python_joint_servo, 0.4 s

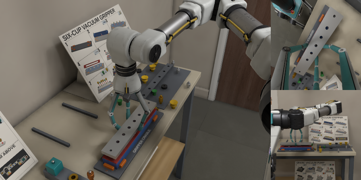R joints 111 51 -101 133 96 -84 80, 476 -157 65, -1 0 -100, 100 0 -1, 57, tips 0 -38 203, 27 20 203, -27 19 203. Torso joints 254. Base. Camera 149 383 659, 39 -71 -59, -88 -47 -2
arm.servo_j([1.933, 0.896, -1.770, 2.314, 1.675, -1.471, 1.398])
arm.gripper.move(0.057)
arm.move_thumb(0.000, -0.038, 0.203)
arm.move_index(0.027, 0.020, 0.203)
arm.move_middle(-0.027, 0.019, 0.203)
torso.move(0.254)
base.move(0.000, 0.000, 0.000)

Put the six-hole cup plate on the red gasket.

arm.servo_j([1.916, 0.896, -1.780, 2.317, 1.651, -1.462, 1.402])
arm.gripper.move(0.042)
arm.move_thumb(0.000, -0.021, 0.200)
arm.move_index(0.024, 0.009, 0.202)
arm.move_middle(-0.024, 0.008, 0.202)
